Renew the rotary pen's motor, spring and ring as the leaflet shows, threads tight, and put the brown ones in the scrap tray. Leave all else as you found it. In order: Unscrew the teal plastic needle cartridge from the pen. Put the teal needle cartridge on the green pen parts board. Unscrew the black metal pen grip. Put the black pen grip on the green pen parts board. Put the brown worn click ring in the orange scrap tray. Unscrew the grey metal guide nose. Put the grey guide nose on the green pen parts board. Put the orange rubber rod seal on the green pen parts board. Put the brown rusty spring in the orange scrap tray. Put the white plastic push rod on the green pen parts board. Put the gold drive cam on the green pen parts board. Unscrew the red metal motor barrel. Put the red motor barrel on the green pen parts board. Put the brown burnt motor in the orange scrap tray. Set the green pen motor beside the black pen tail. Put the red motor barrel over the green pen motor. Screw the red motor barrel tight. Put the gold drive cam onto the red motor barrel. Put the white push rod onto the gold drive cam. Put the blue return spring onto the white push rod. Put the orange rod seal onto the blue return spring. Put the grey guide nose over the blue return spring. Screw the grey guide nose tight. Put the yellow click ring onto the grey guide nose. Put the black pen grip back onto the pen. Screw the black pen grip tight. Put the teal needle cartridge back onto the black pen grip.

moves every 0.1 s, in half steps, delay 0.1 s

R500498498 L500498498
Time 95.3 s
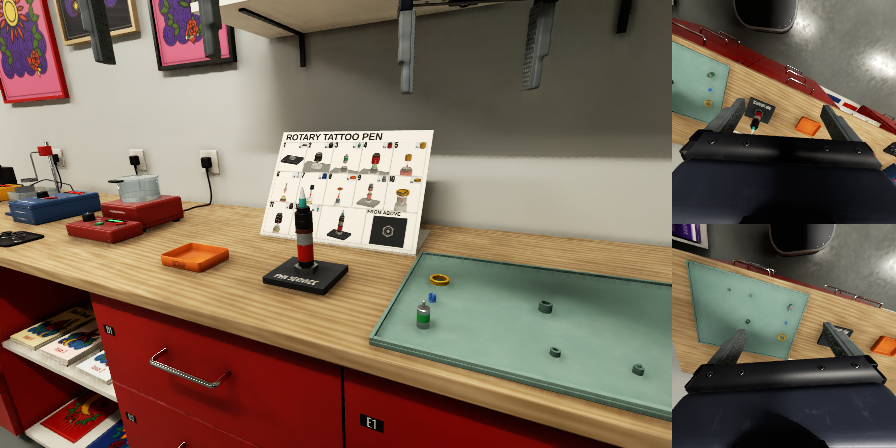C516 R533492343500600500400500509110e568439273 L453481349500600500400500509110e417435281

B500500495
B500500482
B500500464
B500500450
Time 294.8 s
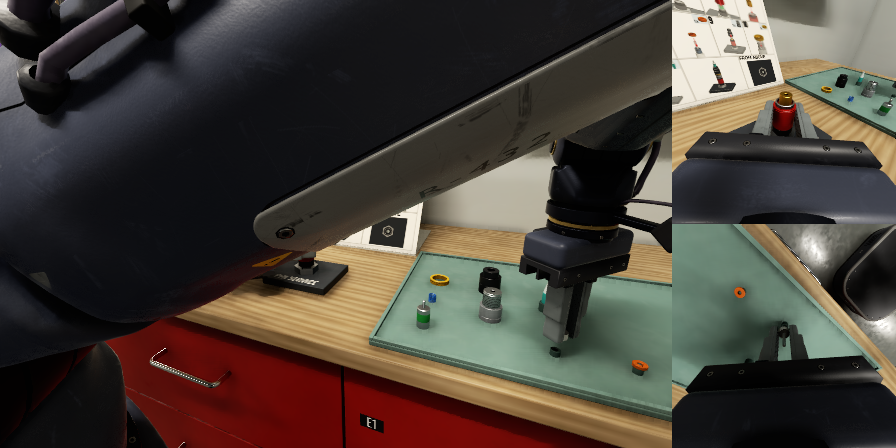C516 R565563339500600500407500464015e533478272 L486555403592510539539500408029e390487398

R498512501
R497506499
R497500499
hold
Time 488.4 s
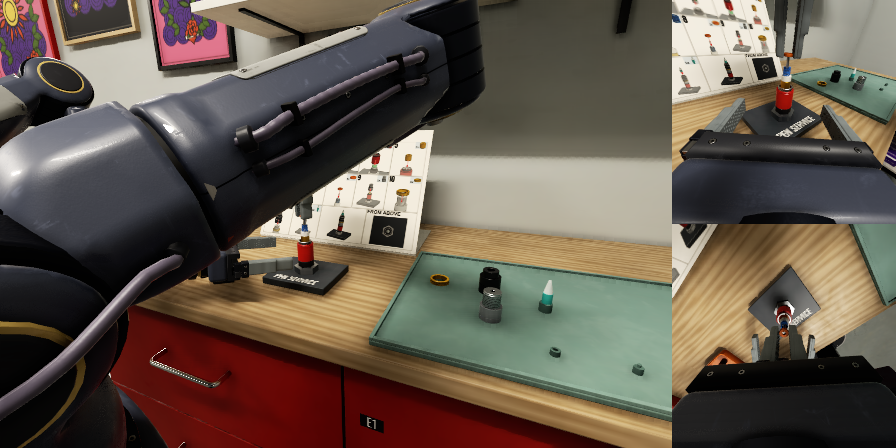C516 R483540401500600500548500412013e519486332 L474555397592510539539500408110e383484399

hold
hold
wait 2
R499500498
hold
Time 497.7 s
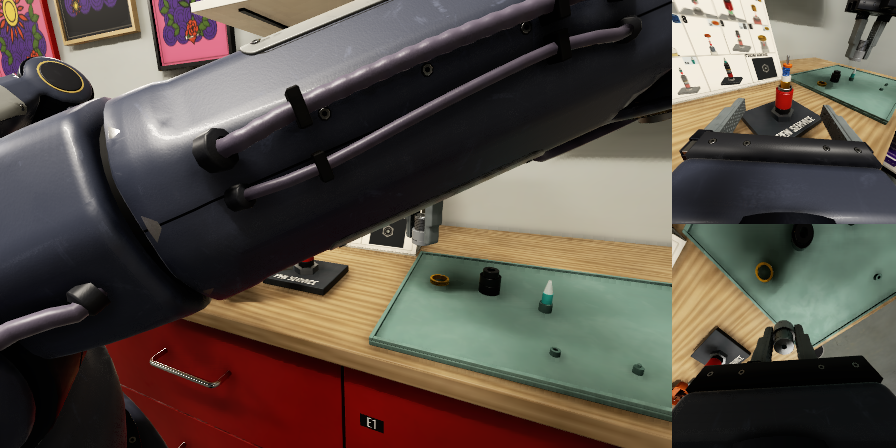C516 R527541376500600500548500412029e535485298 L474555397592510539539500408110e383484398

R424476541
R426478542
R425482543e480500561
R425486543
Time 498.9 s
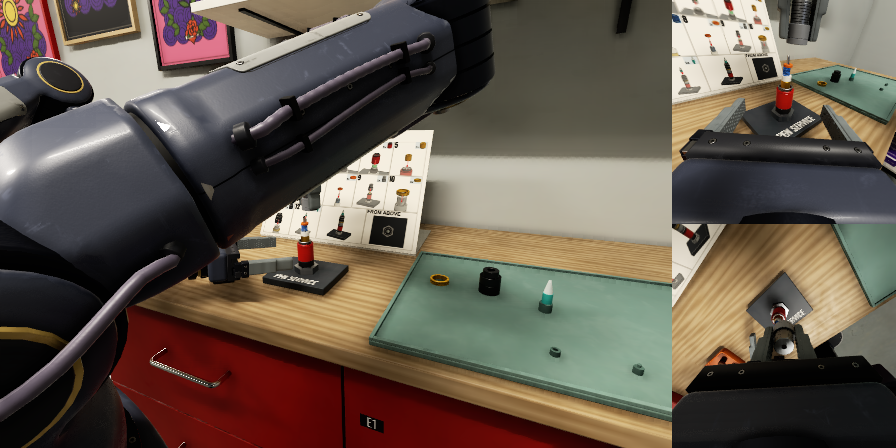C516 R485535401500600500548500413029e518483330 L474555397592510539539500408110e383484398

R489514505
hold
R499502498
hold
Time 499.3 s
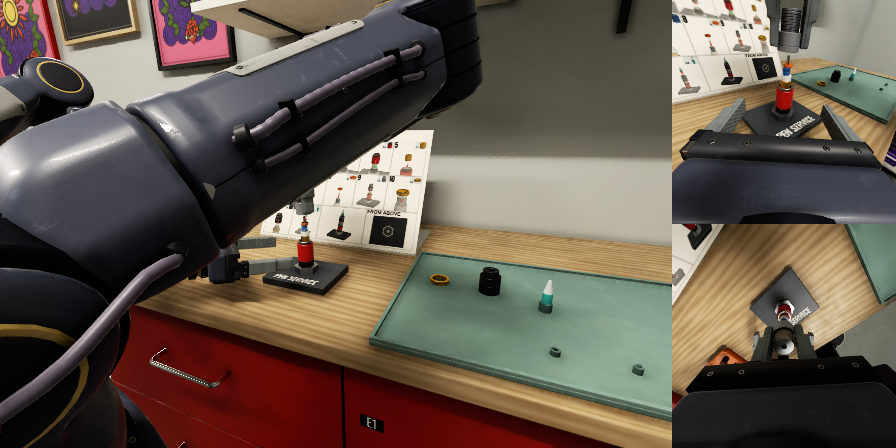C516 R483537401500600500549500413029e518484331 L474555397592510539539500408110e383484398

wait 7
R499500498
hold
hold
hold
R500500496
R500504496e503512503
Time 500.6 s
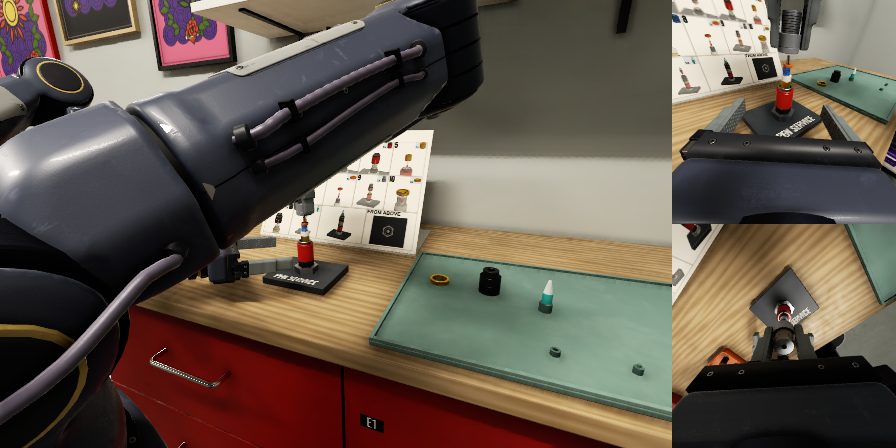C516 R484537401500600500549500413029e518484331 L474555397592510539539500408110e383484399

R501504497
R499504498
R499506498
R497510497
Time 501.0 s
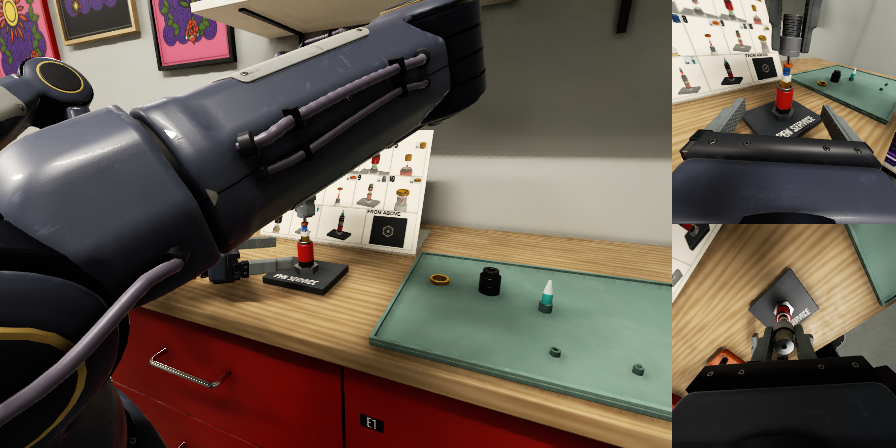C516 R484538401500600500548500413029e519486331 L474555397592510539539500408110e383484398

R497512499
R497512499
R499510498
R499510498
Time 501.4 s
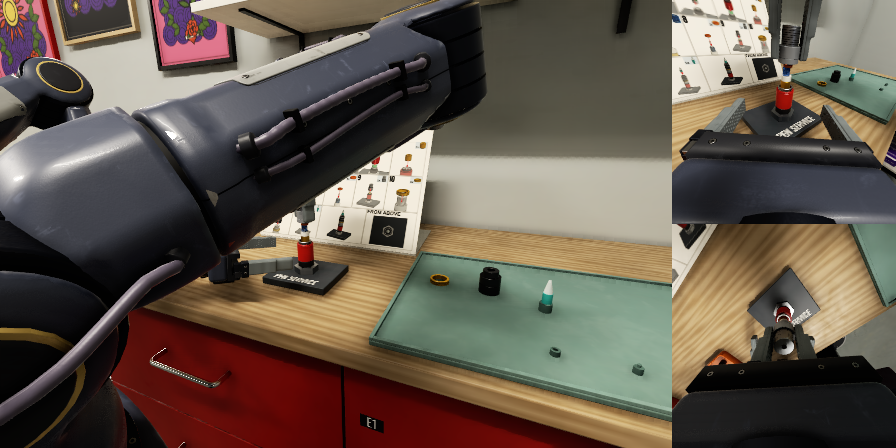C516 R484541401500600500548500413029e519487331 L474555397592510539539500408110e383484398

R499510498
R497510499
R497510499
R499512498
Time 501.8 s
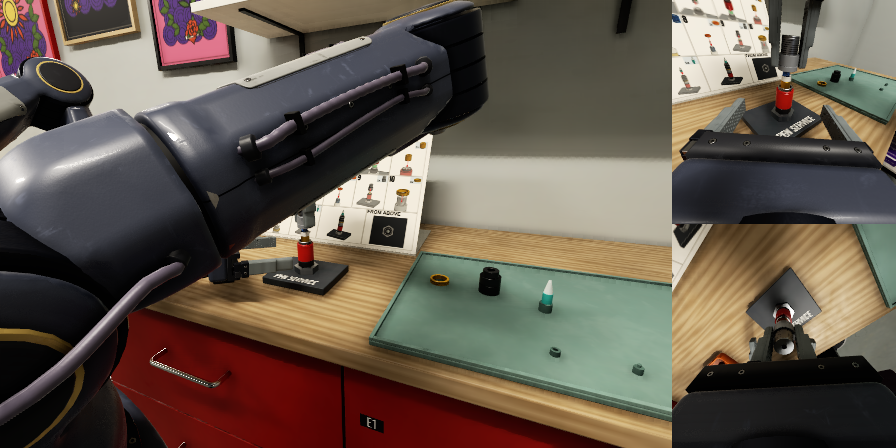C516 R484544401500600500549500413029e520488332 L474555397592510539539500408110e383484398

R499510498
R498510496
R498508496
R499504498
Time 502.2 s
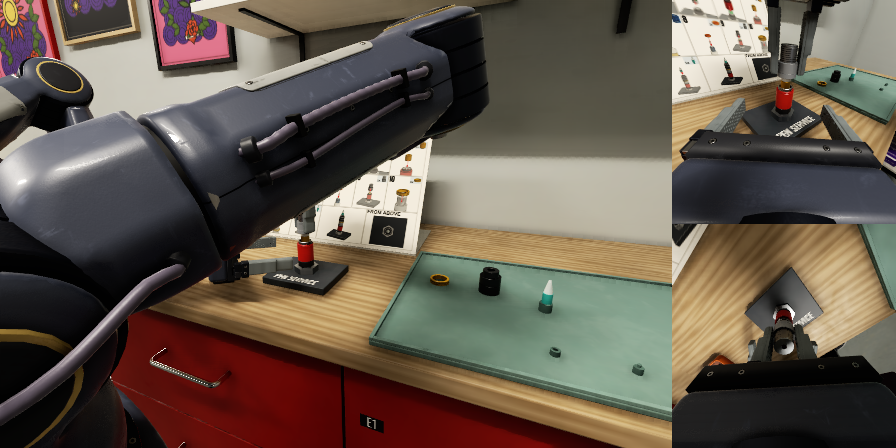C516 R483546401500600500549500413029e520489332 L474555397592510539539500408110e383484398

hold
R497500499
hold
hold
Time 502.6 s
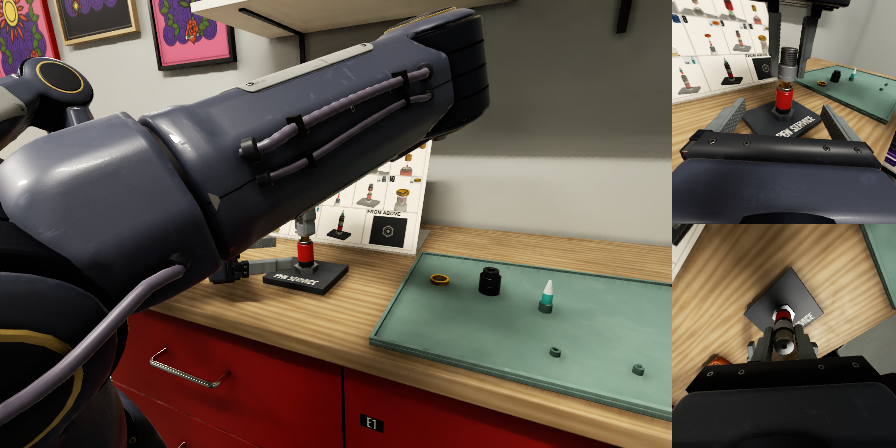C516 R483547401500600500548500413029e520489332 L474555397592510539539500408110e383484398

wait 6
R499500498
R499502498
R499504498
R499504498
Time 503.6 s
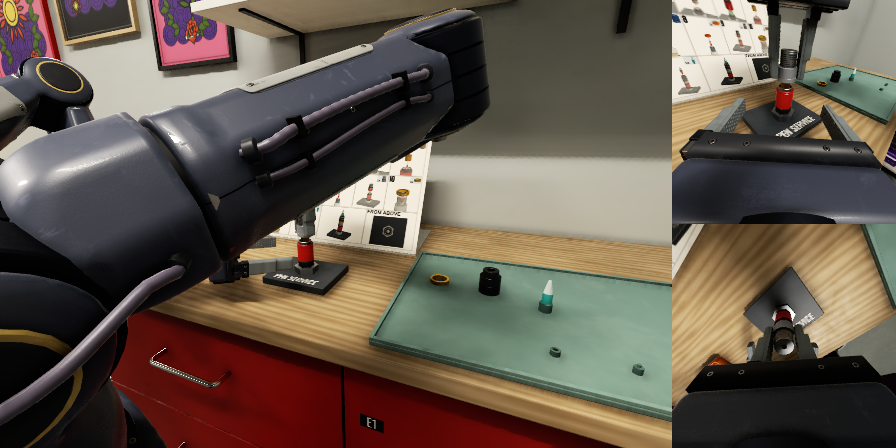C516 R483548401500600500548500413029e520489332 L474555397592510539539500408110e383484398

R499504498
R499504498
R499504498
hold
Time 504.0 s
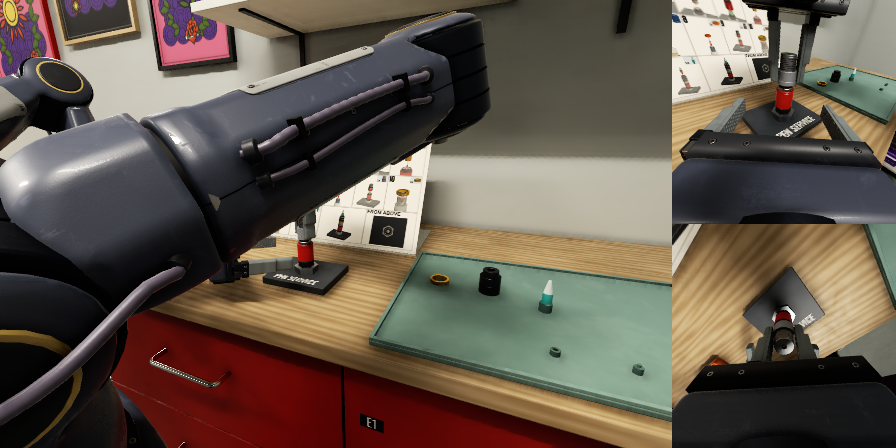C516 R484549401500600500548500413029e520490332 L474555397592510539539500408110e383484398

R498502496
hold
hold
hold
hold
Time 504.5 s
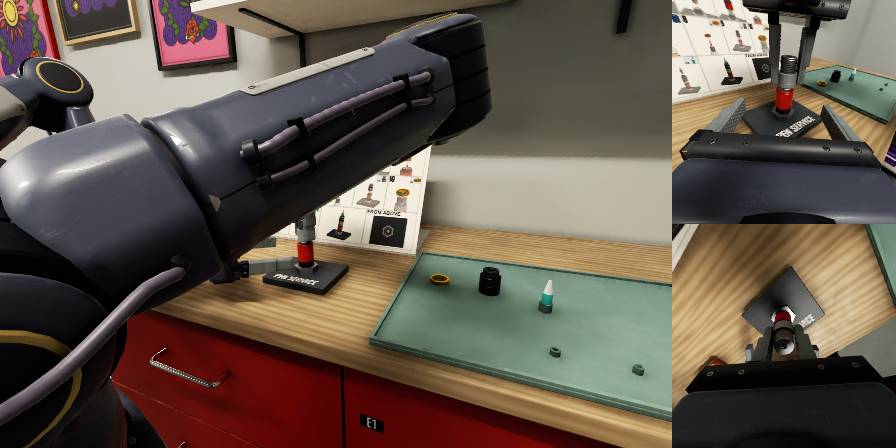C516 R483549401500600500548500413029e520490332 L474555397592510539539500408110e383484398

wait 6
R498500501
hold
R497500499
hold
hold
hold
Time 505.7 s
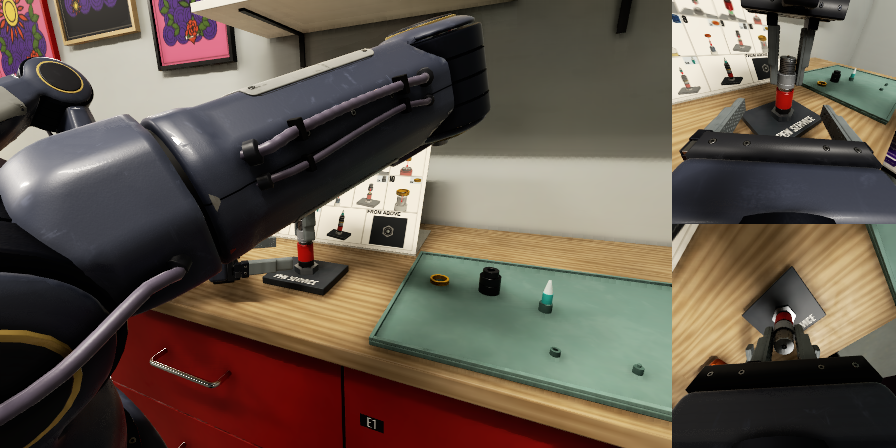C516 R483550401500600500548500413029e520490332 L474555397592510539539500408110e383484398

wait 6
R499500498
R497502499
hold
R499502498
hold
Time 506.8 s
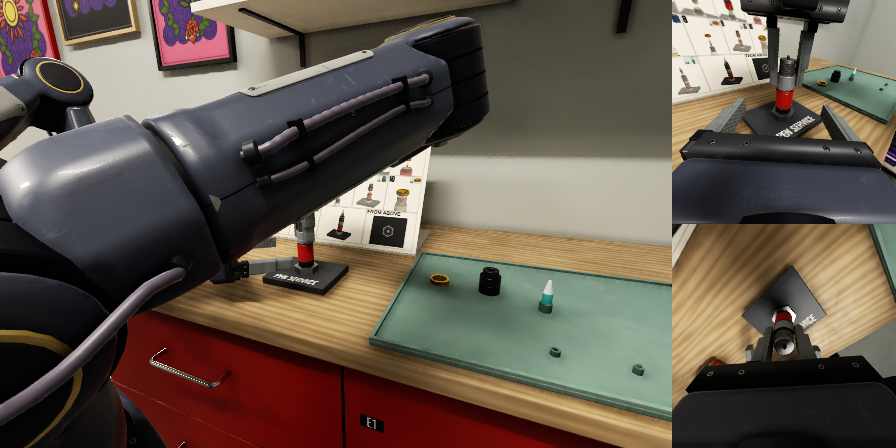C516 R483550401500600500549500413029e520490332 L474555397592510539539500408110e383484398

hold
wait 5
R499502498500516500500e502506504
R499502498500532500500
R499502498500540500500
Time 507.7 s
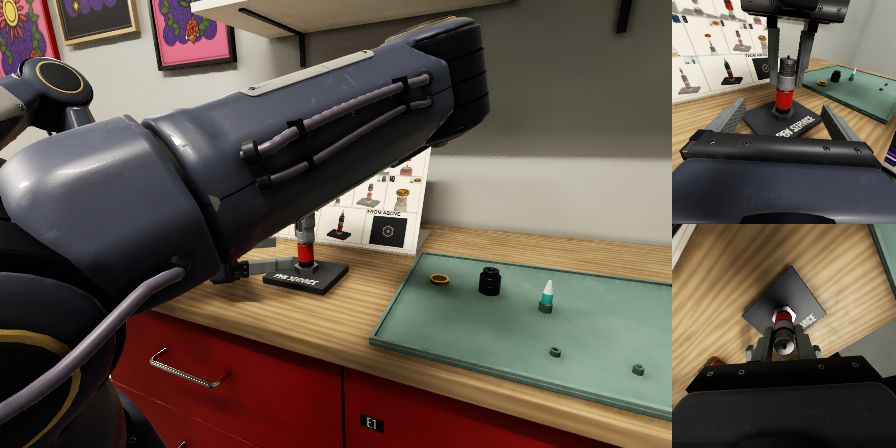C516 R483550401500600500542500409029e521490332 L474554397592510539539500408110e383484399

R497502499500542500500
R497502499500558500500e496498502
R497502499500574500500
R497500499500580500500
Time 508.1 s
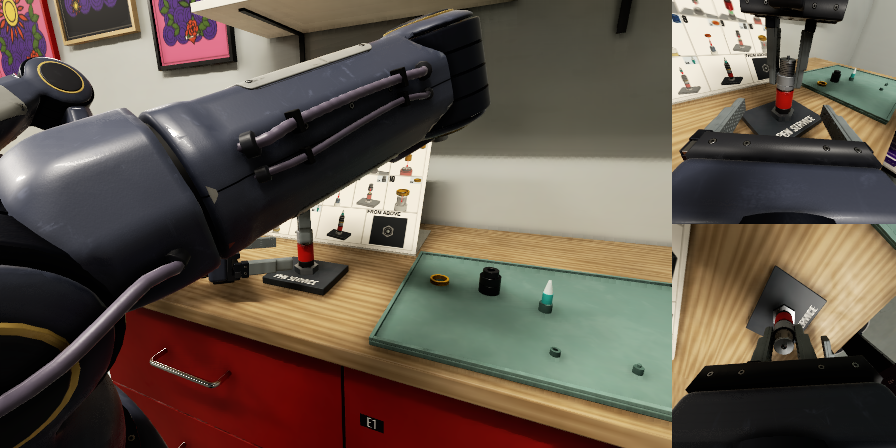C516 R483550401500600500505500400029e520489332 L474555397592510539539500408110e383484399

R499500498500580500500e496490500
R498500496500582500500
R498500496500582500500
R498500496500582500500e494490502
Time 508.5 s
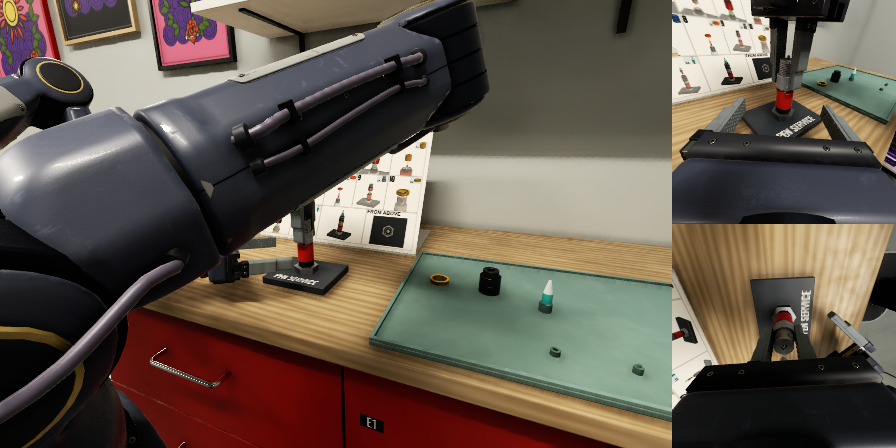C516 R483550401500600500448500415029e519485331 L474555398592510539539500408110e383484398

R499500498500582500500
R499500498498582501500
R499500498498582501500e493490503
R498500496500580500500
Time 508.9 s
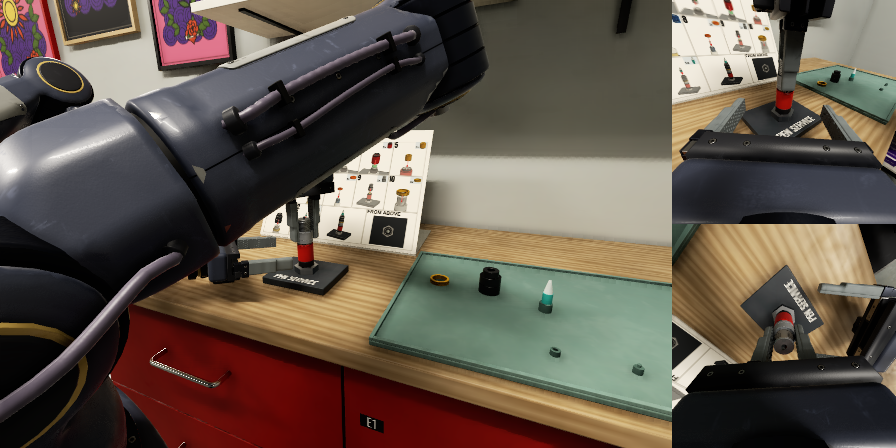C516 R483550402500600500408500460029e517482331 L474555397592510539539500408110e383484399

R498500496500578500500
R498500496500582500500e492490501
R498500496498582501500
R498500496498582501500
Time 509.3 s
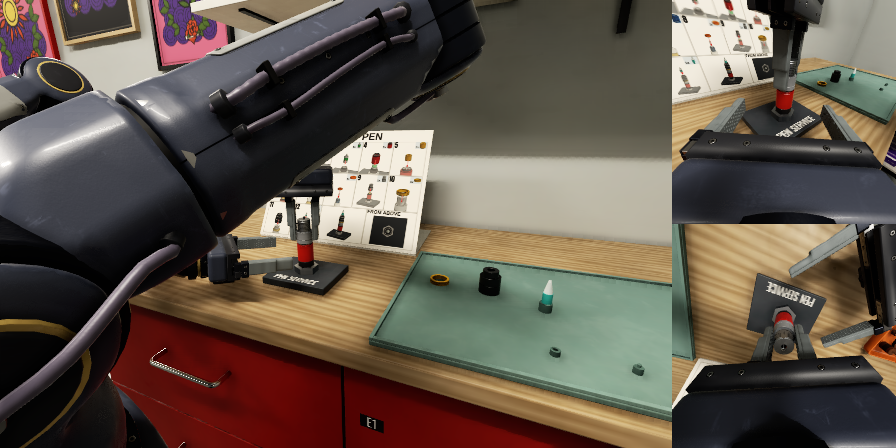C516 R483550401500600501402500518029e516479331 L474555398592510539539500408110e383484398

R498500496498582501500e491488504
R498500496500580500500
R498500496500578500500
R497500497498564501500e491494504
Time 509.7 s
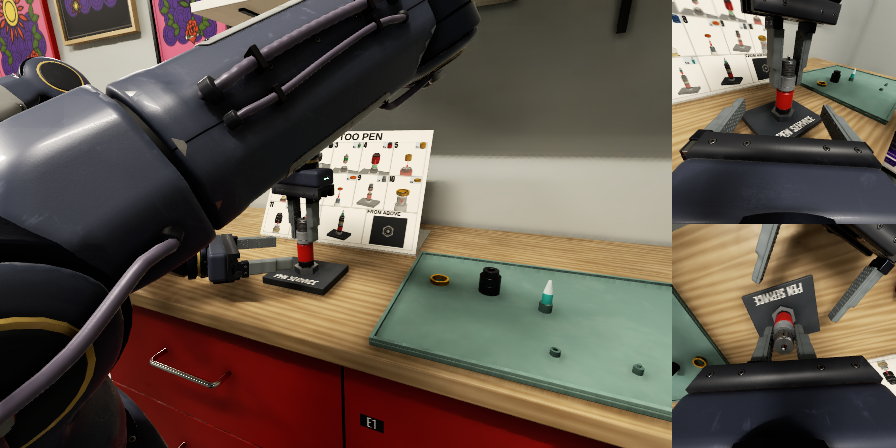C516 R483550401500600501429500570029e514475330 L474555397592510539539500408110e383484399

R497500499498546501500
R497500497498526501500
hold
hold
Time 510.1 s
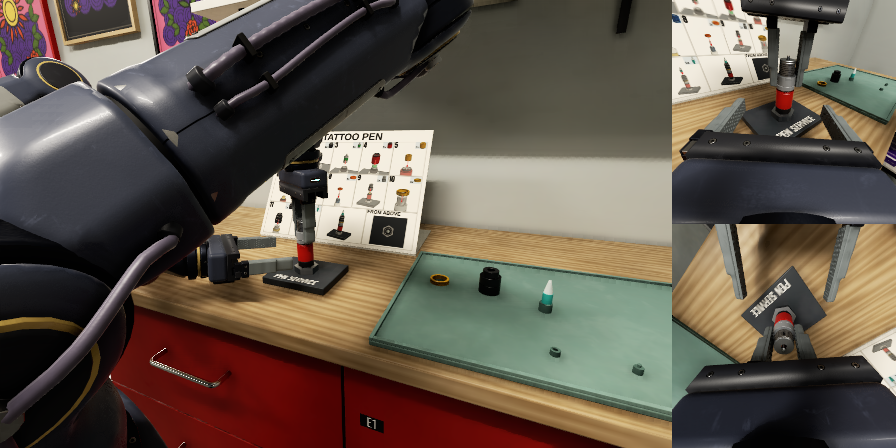C516 R483550401500600500452500588029e513475330 L474555397592510539539500408110e383484398

R497500497500518500500
R497500499500540500500
R497500499500566500500e493494503
R497500499500584500500
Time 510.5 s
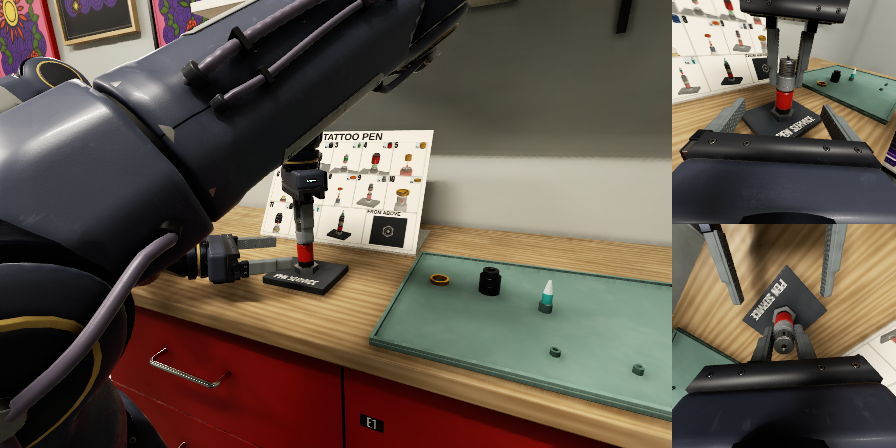C516 R483550401500600500471500596029e512473330 L474555397592510539539500408110e383484398

R497500499500592500500
R499500498501594502500e488486503
R497500499501592502500
R497500497500590500500
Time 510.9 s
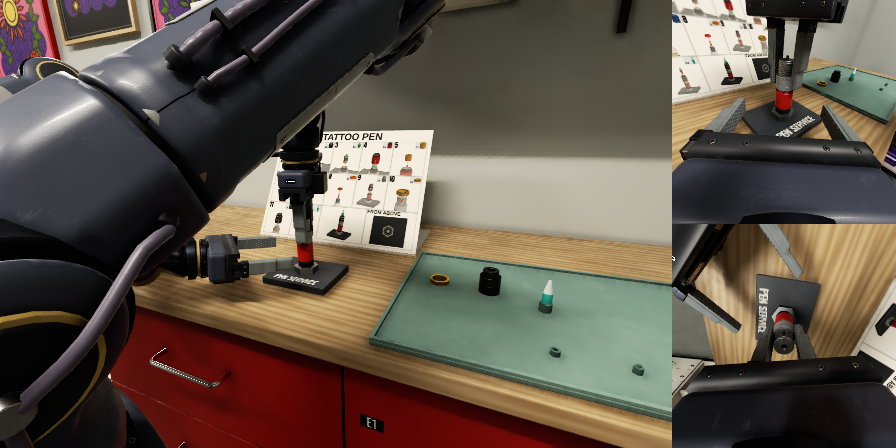C516 R484550401500600500537500593029e509469330 L474555397592510539539500408110e383484399

R497500497500576500500e488490503
R497500497500556500500
R497500499501530502500
hold
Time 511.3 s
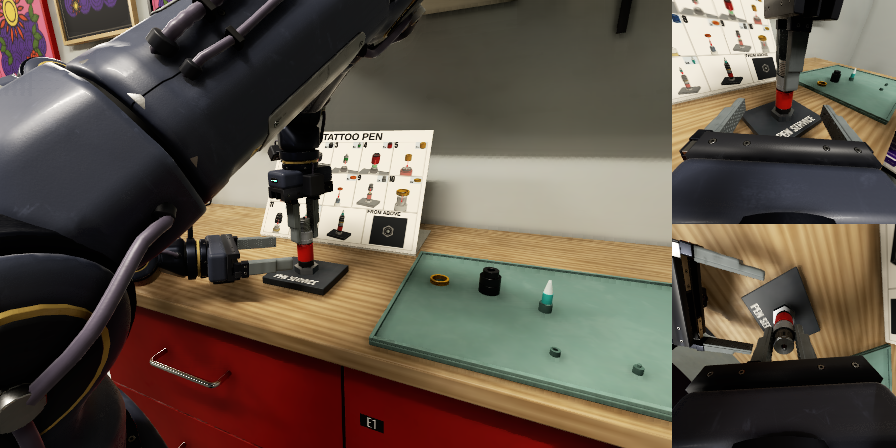C516 R483550401500600500577500564029e507467330 L474555397592510539539500408110e383484399

hold
R497500499500500500515
R497500499500500500513
hold
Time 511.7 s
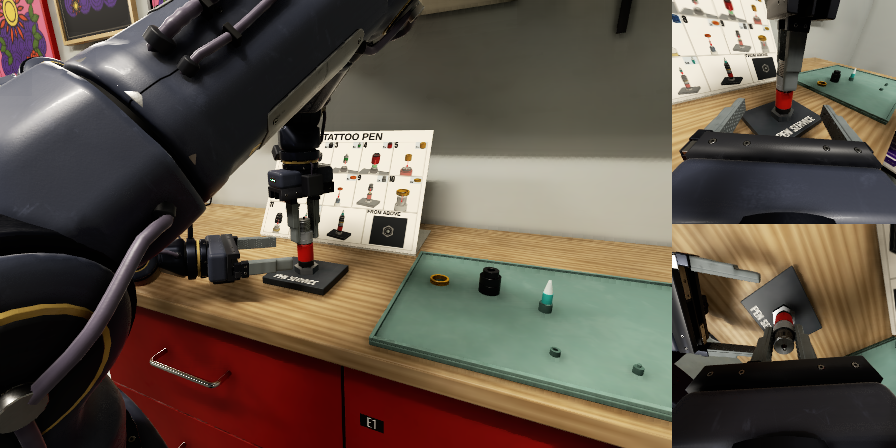C516 R483550401500600500578500562029e507467330 L474555397592510539539500408110e383484399

hold
hold
hold
R499496498500496500500
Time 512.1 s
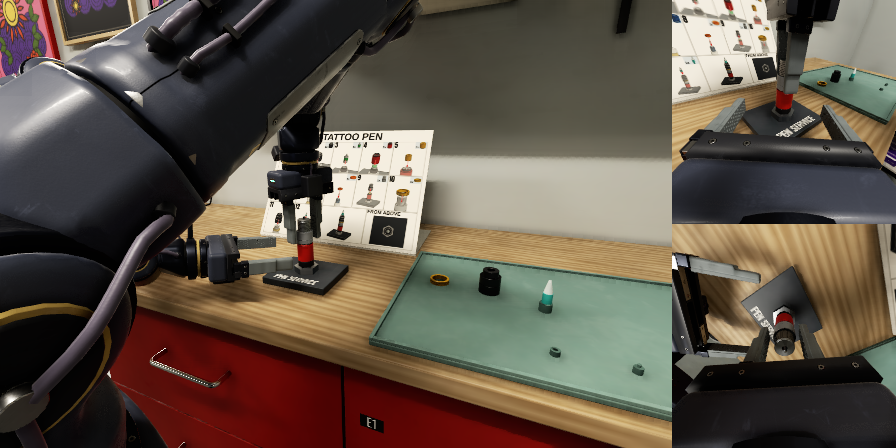C516 R483551401500600500578500562042e507467330 L474555398592510539539500408110e383484399

R499496498500484500500
R499498498500470500500
R499500498500456500500
R499498498500444500500e512516502
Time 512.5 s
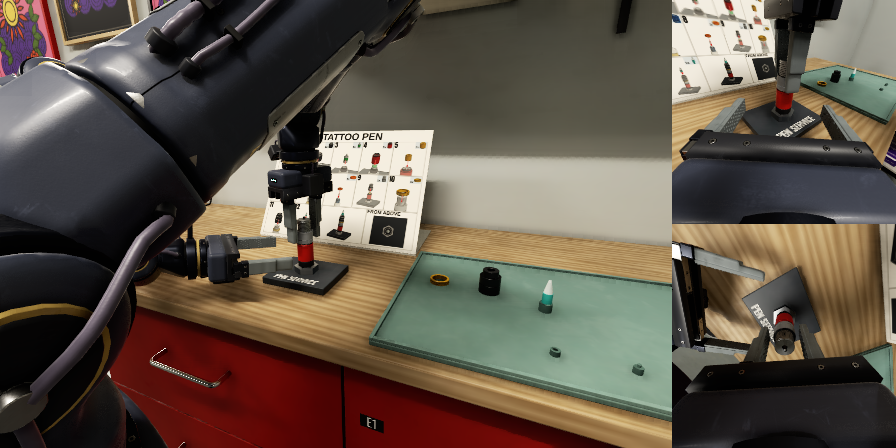C516 R483550401500600500568500574042e507468330 L474555397592510539539500408110e383484399

R499498498500424500500
R499498498500406500500
R499498498500394500500e519524503
R499498498500390500500
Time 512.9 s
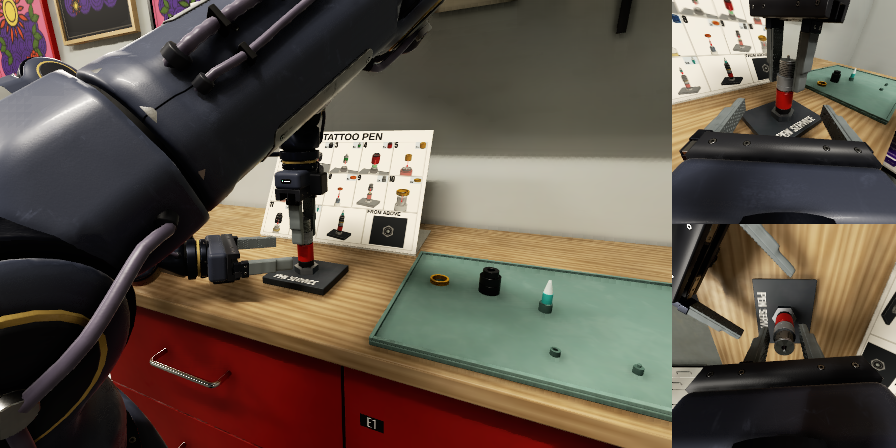C516 R483550401500600500514500599042e511471330 L474555397592510539539500408110e383484399

R499500498500390500500e517528504
R499498498500392500500
R499498498500392500500
R499498498500392500500e513524505
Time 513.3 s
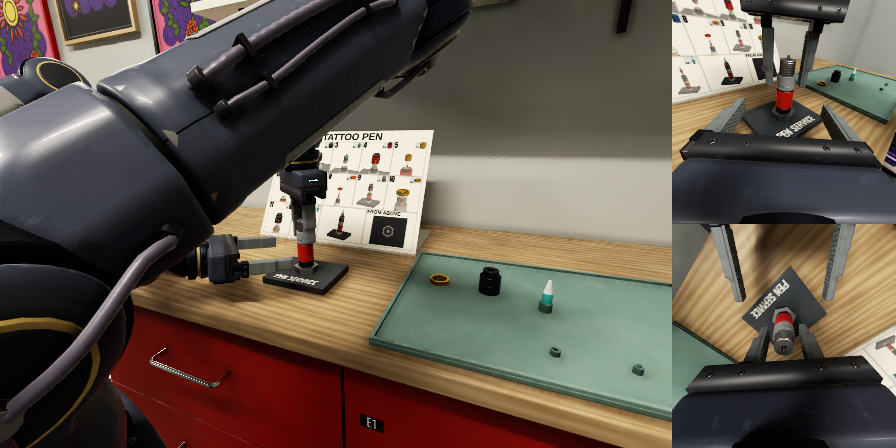C516 R483550401500600500438500579042e514476330 L474555398592510539539500408110e383484398

R499500498500392500500
R499500498500392500500e513526505
R497498499500390500500
R497500499500392500500e509524505
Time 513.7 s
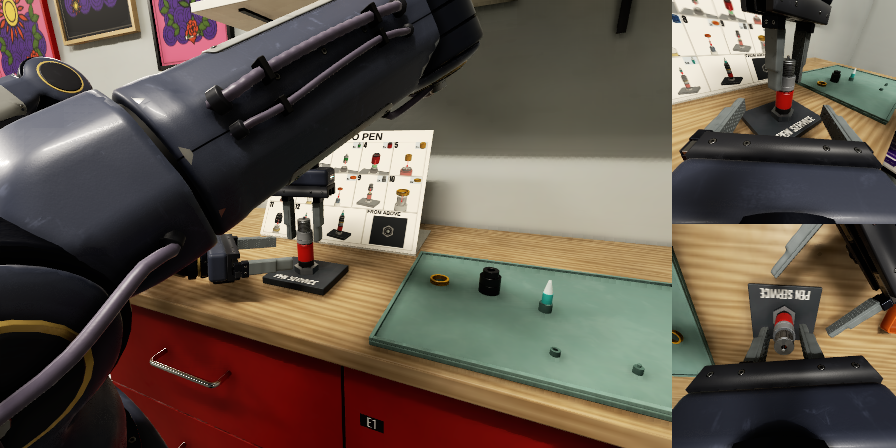C516 R483550401500600500401500511042e517481331 L474555397592510539539500408110e383484399

R499500498500392500500
R498500496502392499500e510522502
R498498496502390499500
R499498498500392500500e507522506
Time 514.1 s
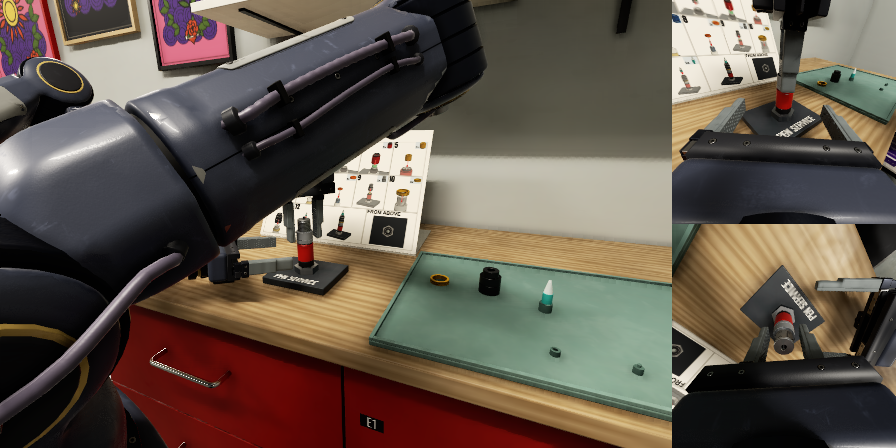C516 R483551401500600500424500435042e519485331 L474555397592510539539500408110e383484399

R500498500500394500500
R499500498500394500500e506522504
R499498498502392499500
R497498497500390500500e504520505
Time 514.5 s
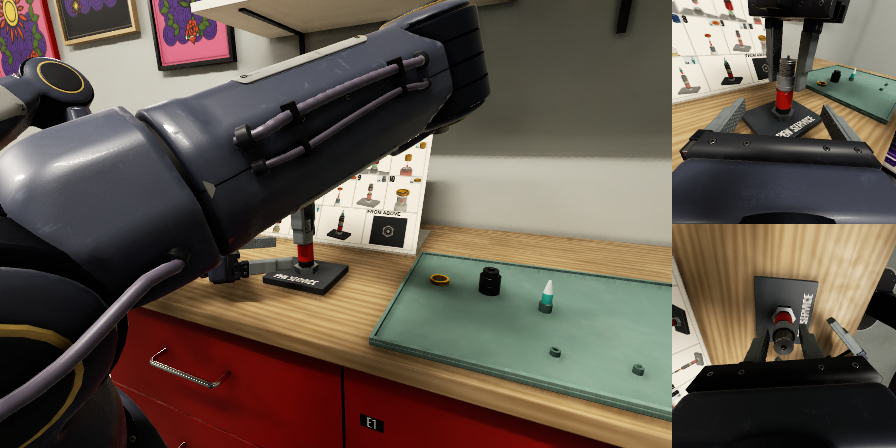C516 R483550401500600500492500400042e520489332 L474555398592510539539500408110e383484399

R497498497500390500500
R497500499500392500500e504520505
R499500498502392499500
R499500498502392499500e502518504
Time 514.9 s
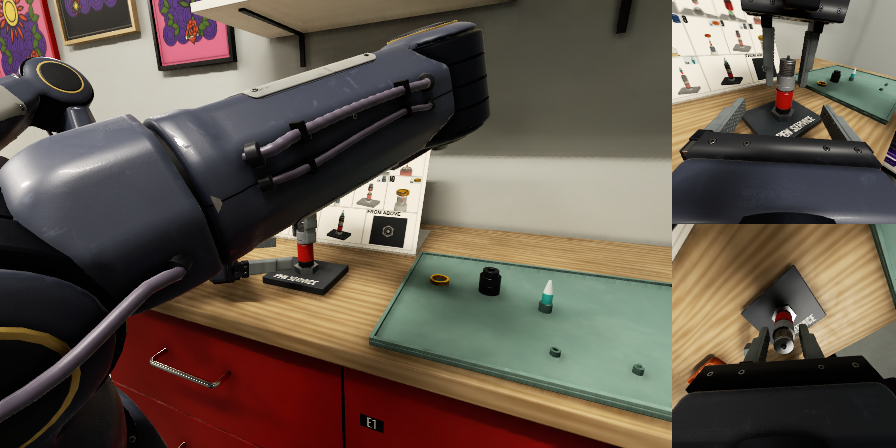C516 R483550401500600500567500426042e521492332 L474555397592510539539500408110e383484399

R500498500500390500500
R500498500500396500500e502518506
R499498498500414500500
R499500498500436500500
